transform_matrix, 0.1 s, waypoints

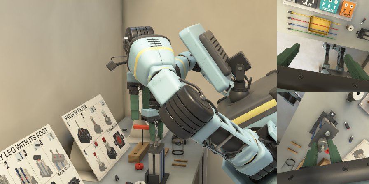R 448 -92 182, 1 0 -100, 66 75 0, 25. L 410 264 385, 0 -1 -100, 0 -100 1, 110. Base. Camera 110 1341 679, 27 -94 -21, -96 -27 -2
right matrix: -0.752 0.659 0.007 0.448 0.659 0.752 -0.004 -0.092 -0.008 0.001 -1.000 0.182; gripper: 0.025
left matrix: 1.000 0.000 0.001 0.410 0.000 -1.000 -0.005 0.264 0.001 0.005 -1.000 0.385; gripper: 0.110
base: 0.000 0.000 0.000

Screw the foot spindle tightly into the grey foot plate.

right matrix: -0.544 0.839 0.013 0.449 0.839 0.544 -0.003 -0.094 -0.010 0.009 -1.000 0.183; gripper: 0.000
left matrix: 1.000 0.001 0.000 0.411 0.001 -1.000 -0.001 0.264 0.000 0.001 -1.000 0.385
